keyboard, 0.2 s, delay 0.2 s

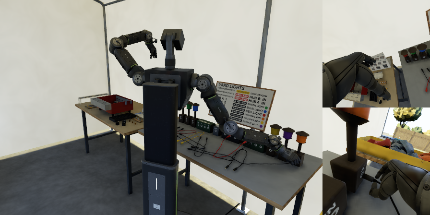R 832 716 1203, 45 88 18, 60 -14 -79, 6, tips 14 26 90, 15 51 92, 5 37 62, -8 34 55, -17 32 50. L -65 105 1855, 0 100 0, -38 0 -93, 81, tips 13 10 103, 18 -89 104, 3 -90 105, -11 -90 102, -24 -88 86. Base. Camera 1570, 0 28 96, 100 0 0

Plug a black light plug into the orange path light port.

R> x4 thumb 0 -3 0 index 0 -3 0
